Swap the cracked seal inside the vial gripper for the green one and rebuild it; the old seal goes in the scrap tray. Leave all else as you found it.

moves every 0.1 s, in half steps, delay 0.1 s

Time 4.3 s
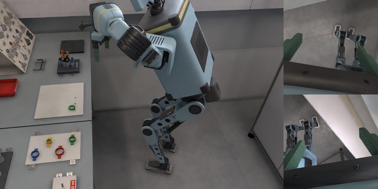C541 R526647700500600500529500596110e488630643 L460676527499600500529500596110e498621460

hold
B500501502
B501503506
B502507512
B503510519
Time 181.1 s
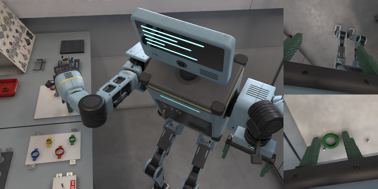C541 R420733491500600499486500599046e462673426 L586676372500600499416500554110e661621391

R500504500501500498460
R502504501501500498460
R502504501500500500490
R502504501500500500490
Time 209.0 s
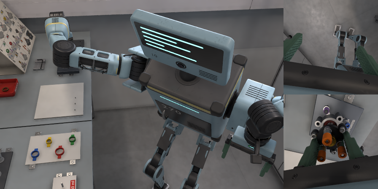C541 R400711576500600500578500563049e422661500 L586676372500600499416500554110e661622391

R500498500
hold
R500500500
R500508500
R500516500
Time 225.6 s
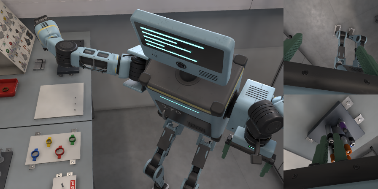C541 R391717577520598502539490592019e422667510 L586676372500600499416500554110e661621391

R500502497478392495500
R501500496475382495500
R504498495475384495500
R501498496480400496486e502480494
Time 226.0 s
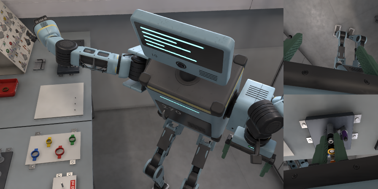C541 R391717576521598503463505593014e422665509 L586676372500600499416500554110e660621391

R498500499497480500500
R499500502513566503500
R499500504523608503500
R499502504525616505500
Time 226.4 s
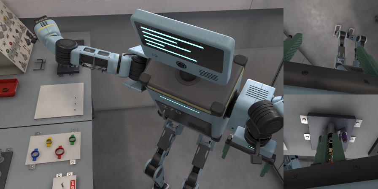C541 R391717576521598503467504594009e422664509 L586676372500600499416500554110e660621391

R499500504525616505500
R499500504520600504514
R500500503504518501505
R500502497487432497500
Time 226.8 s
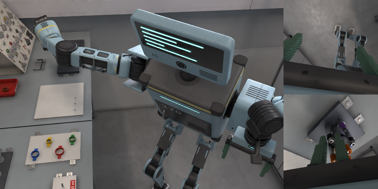C541 R391717577521598502539490592022e422667510 L586676372500600499416500554110e660621391

R501502496478392495500
R501500496477384497500
R503498497475384495500
R501498496478400495487
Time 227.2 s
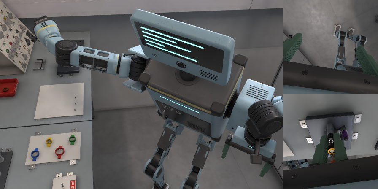C541 R391717576521598503462505593014e422665509 L586676372500600499416500554110e660621391

R498500499496482499500
R497500503515568504500
R499502504523608503500
R499502504525614505500
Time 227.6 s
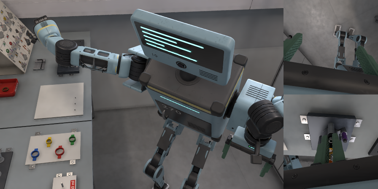C541 R391717576521598503467504594009e422665509 L586676372500600499416500554110e660621391

R499502504525616505500
R501500506522600505514
R500500503504520501505e502492501
R498502499487432497500
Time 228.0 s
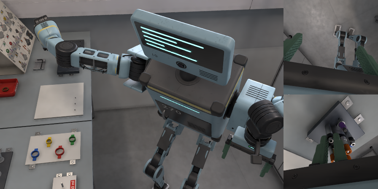C541 R391716577521598503539489591018e422667510 L586676372500600499416500554110e661621391

R500502497477390497500
R501500496475384495500
R502498494475386495500
R501498496480400496487
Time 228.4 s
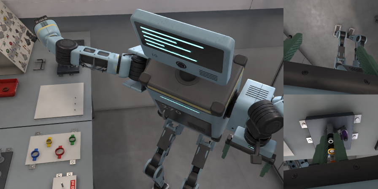C541 R391717576521598502463506593014e422664510 L586676372500600499416500554110e660621391

R500500500497480500500
R499500502516568503500
R497502503523608503500
R499502504523616503500
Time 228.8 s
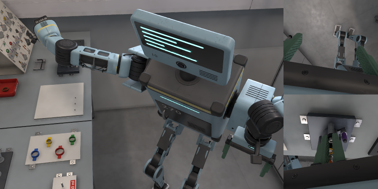C541 R391717576521598503467504594009e422664509 L586676372500600499416500554110e660621391

R499500504525616505500
R501500506522600505514
R500500503504520501505
R498502499487432497500
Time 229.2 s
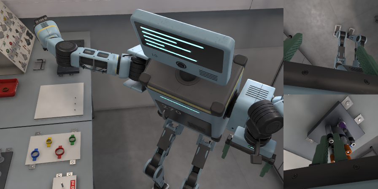C541 R391717577521598503539489591019e422667510 L586676372500600499416500554110e661621391

R501502498478392495500
R501500496475384495500
R501498496475384495500
R501498496478398498487
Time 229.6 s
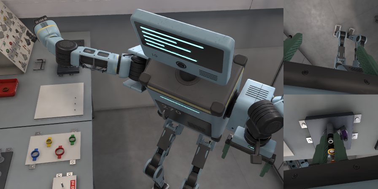C541 R391717576521598503463505593014e422665509 L586676372500600499416500554110e660621391

R501500498494474501500
R499500502512558502500e502502501
R497500503522598502500
R499500504523606503500
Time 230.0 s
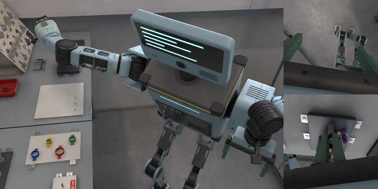C541 R391717576521598503463505593009e422664509 L586676372500600499416500554110e660621391

R499500504522606505500
R499500504520598504500
R500502503514562501500
hold
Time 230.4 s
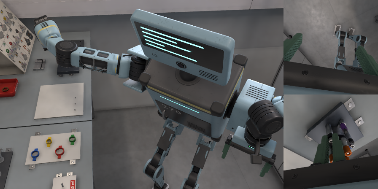C541 R391717577521598502534490593009e422667510 L586676372500600499416500554110e660621391

hold
hold
R500502500491456498515
R498502499483412496505
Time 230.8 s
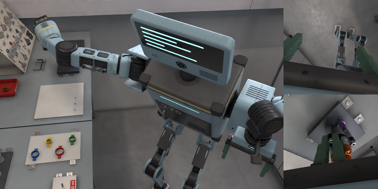C541 R391717577521598503534490593009e422667510 L586676372500600499416500554110e660621391

R500502497478398495500
R501500496477396497500
R503498497477394497500
R503498497481410498486
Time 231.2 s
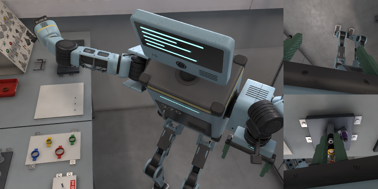C541 R391717576521598502459506591014e422665510 L586676372500600499416500554110e660621391

R501500498498488499500
R499500502516570503500
R497500503523608503500e499506507
R499502504525616505500
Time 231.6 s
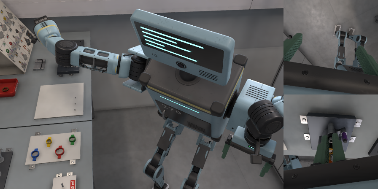C541 R391717576521598503468504595009e422665509 L586676372500600499416500554110e660621391

R499502504525616505500
R501500506522600505515
R500500503504518501505
R498502499487432497500
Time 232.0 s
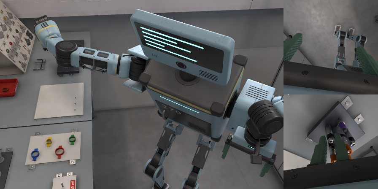C541 R391717577520598502539490591023e422667510 L586676372500600499416500554110e661621391

R501502498478392495500
R501500496475384495500
R502498494475384495500
R501498496480400496486
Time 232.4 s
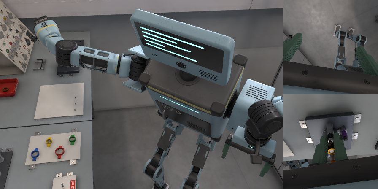C541 R391717576521598503464505593014e422665509 L586676372500600499416500554110e660621391

R498500499496480499500
R497500503513566503500
R497502503522608505500
R499502504525616505500
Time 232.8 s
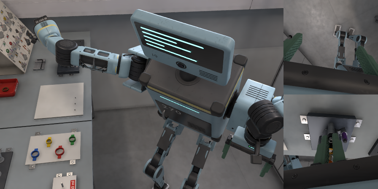C541 R391717576521598502467505594009e422665509 L586676372500600499416500554110e660621391

R499500504526616503500
R501500506523600503514
R500500503504520501505
R498502499486434499500
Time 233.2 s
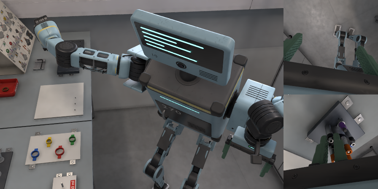C541 R391717577521598503539489591019e422667510 L586676372500600499416500554110e661621391

R500502497477392497500e501482498
R501500496475382495500
R501498496477384497500
R503498497480400496486
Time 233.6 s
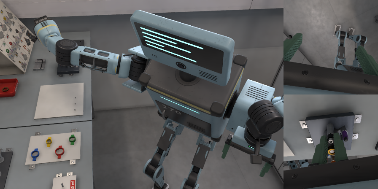C541 R391717576521598502463506593014e422665510 L586676372500600499416500554110e660622391

R500500500496480499500
R499502502514568501500
R499502504523608503500
R499502504525616505500
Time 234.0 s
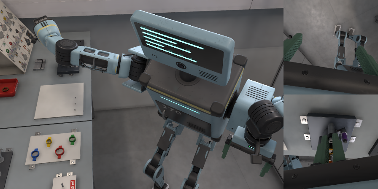C541 R391717576521598503468504595009e422664509 L586676372500600499416500554110e660622391

R499500504525616505500
R501500506523600503514
R500500503506520499505
R500500497487432497500
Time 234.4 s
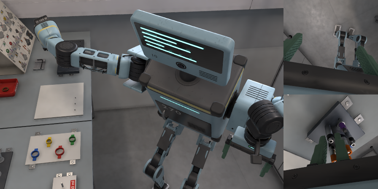C541 R391717577521598503540489591021e422667510 L586676372500600499416500554110e660622391

R500500497477390497500
R499500494474384497500
R501500496475384495500
R503500497480400496486e501482496
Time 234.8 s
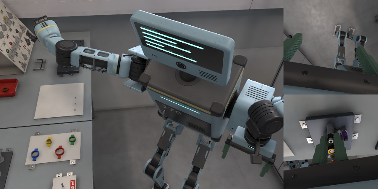C541 R391717576520598502463505593014e422665509 L586676372500600499416500554110e660622391

R500500500496480499500
R499500502514568501500
R497500503523608503500
R499500504525616505500
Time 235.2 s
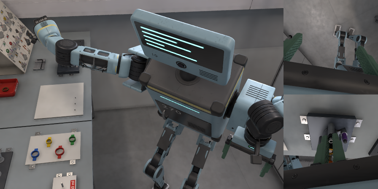C541 R391717576521598503468504595009e422664509 L586676372500600499416500554110e660621391

R501500506525616505500
R501500506523600503514
R500502503504518501505
R500502497486432499500
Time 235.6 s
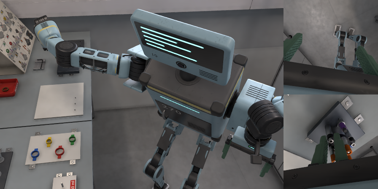C541 R391717577521598503539489591021e422667510 L586676372500600499416500554110e660621391

R500502497477392497500
R499500494475384495500
R501498496477384497500
R503498497480400496486
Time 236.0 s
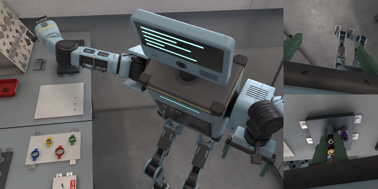C541 R391717576521598502463506593014e422665510 L586676372500600499416500554110e660621391

R501498498497480497500
R499500502514568501500
R499500504523608503500
R498500506525616505500
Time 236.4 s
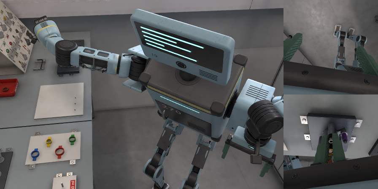C541 R391717576521598503468504595009e422665509 L586676372500600499416500554110e660621391

R501500506525616505500
R501500506522600505515
R500502503506520499505e503498497
R498502499487432497500
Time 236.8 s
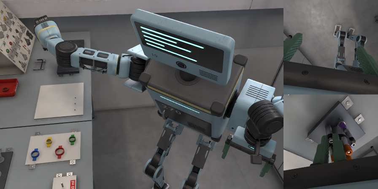C541 R391717577520598502540489591017e422668510 L586676372500600499416500554110e661621391

R498500496477392497500
R501500496477384497500
R502500494477384497500
R501498496480400496486
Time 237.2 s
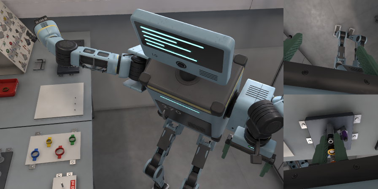C541 R391717576521598503463505593014e422665509 L586676372500600499416500554110e660621391

R500498500496480499500
R500500503514566501500
R499500504523608503500
R499500504525616505500
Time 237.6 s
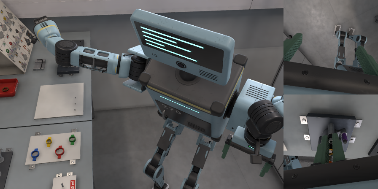C541 R391717576521598503468504595009e422665509 L586676372500600499416500554110e660621391

R501500506525616505500
R501500506520600504514
R500500503504524501505
R498502499488442498500
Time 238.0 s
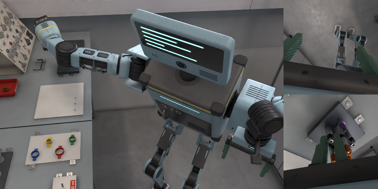C541 R391717577521598502540490591020e422668510 L586676372500600499416500554110e661621391

R500502497481402498500e501484493
R499500494480394496500
R501498496478394495500
R503498497480402496500
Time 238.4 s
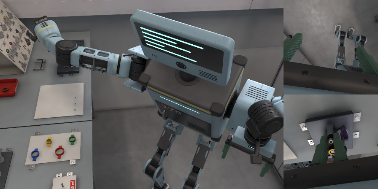C541 R391717576521598503471503596014e422665509 L586676372500600499416500554110e660622391

R501500498487440497500
R498500499496478499500
R500500500
hold
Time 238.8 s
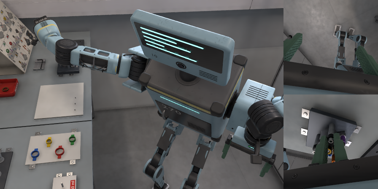C541 R391717576521598503438511578014e422664509 L586676372500600499416500554110e660622391

R500500500503508500487
R499500502509544502500
R499502502517582504500
R499502504520600504500
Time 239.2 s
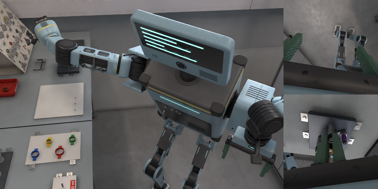C541 R391717576520598503457507590009e422664509 L586676372500600499416500554110e660622391

R499502504523604503500
R499500504523604503500
R502500504520588504515
R500502503504514501505
